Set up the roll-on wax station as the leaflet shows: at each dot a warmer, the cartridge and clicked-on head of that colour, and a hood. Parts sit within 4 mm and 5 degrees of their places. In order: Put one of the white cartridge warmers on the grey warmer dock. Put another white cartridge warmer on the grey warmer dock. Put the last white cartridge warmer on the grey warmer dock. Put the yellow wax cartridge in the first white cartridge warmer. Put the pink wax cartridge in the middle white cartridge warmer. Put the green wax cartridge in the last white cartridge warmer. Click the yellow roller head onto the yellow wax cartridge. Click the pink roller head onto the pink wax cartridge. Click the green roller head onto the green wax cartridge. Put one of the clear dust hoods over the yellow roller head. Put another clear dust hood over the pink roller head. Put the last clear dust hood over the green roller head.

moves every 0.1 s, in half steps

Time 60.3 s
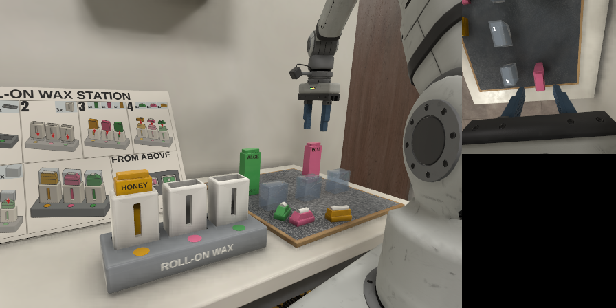C512 R561525448500600501447499585050e555431364

R502522501
hold
hold
R498500499
hold
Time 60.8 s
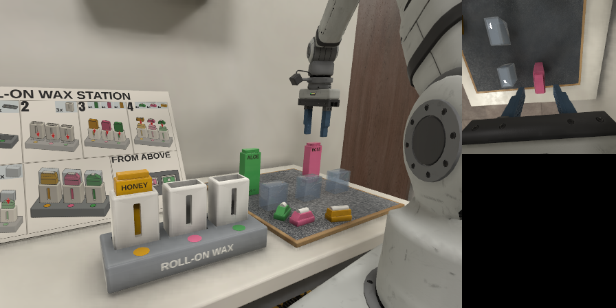C512 R561528448500600501447499585050e555432365

R500500500
hold
R500502500
R500506500
R498512501
R498518501
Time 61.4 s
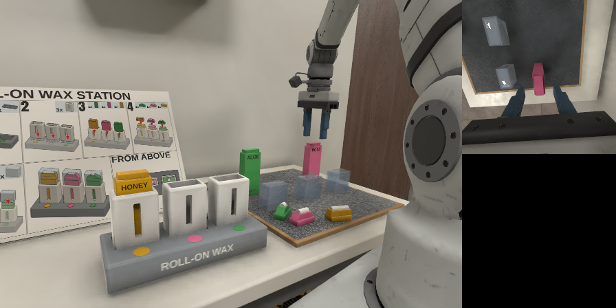C512 R561530448500600501447499585050e555433365

R500524500
R500530500
R500530500
R498528499
R499522498
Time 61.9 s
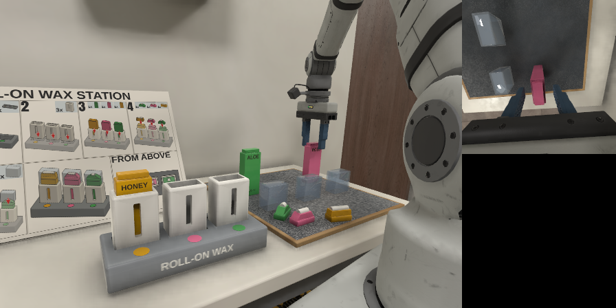C512 R561538448500600501447499585050e555435368

R500514500
R500508500
hold
R500500500
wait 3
R500500500500500500460
